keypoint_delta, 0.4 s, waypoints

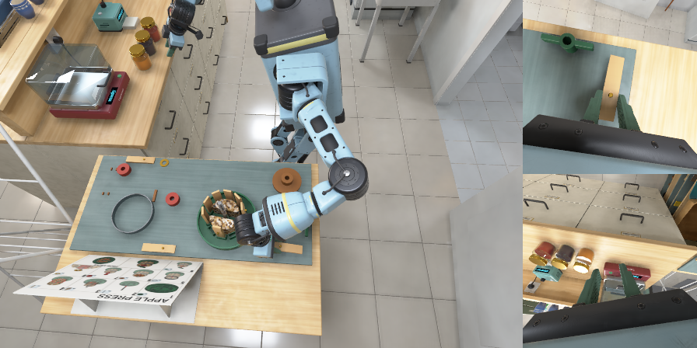R -410 808 991, -53 84 12, 20 26 -95, 34. L 14 987 231, 42 91 -1, -12 4 -99, 27. Base. Camera 1051, -4 89 45, 100 4 0

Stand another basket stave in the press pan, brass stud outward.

R500500500 L519436509365518565366518510 B500500500
